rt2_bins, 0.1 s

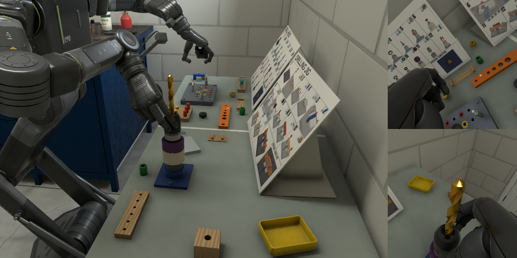R 428 -254 975, 45 14 -88, 30 -95 0, 36, tips 15 20 124, 24 72 125, 5 70 126, -10 43 56, -22 42 51. L 432 273 971, 0 -1 -100, -100 0 0, 33, tips 15 -14 108, 16 -80 109, 6 -44 74, -10 -41 66, -22 -40 60. Base. Camera 595 -978 1334, -13 88 -46, 99 14 -1

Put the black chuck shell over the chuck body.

0 128 128 128 128 128 128 198 128 128 128 128 128 128 128 128 128 128 128 128 128 128 128 128 128 128 128 128 128 168 128 128 128 128 128 128 128 128 128 128 128 128 128 128 128 128 128 128
